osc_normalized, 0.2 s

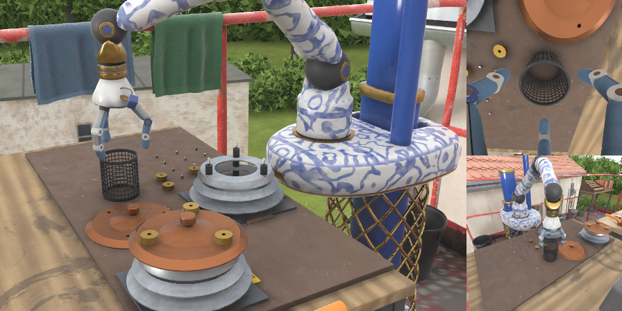R 590 -52 934, 0 0 -100, 91 -42 0, 101, tips 0 -59 147, 50 29 147, -51 29 147. Base. Camera 955 1092 1361, -46 -81 -36, -87 50 0

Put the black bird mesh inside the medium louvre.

[0.002, 0.000, -0.021, 0.000, 0.000, 0.000, -0.41, 0.000, 0.007, 0.000, 0.000, 0.000, 0.000, 0.000, 0.000, 0.000, 0.000, 0.000, 0.000]
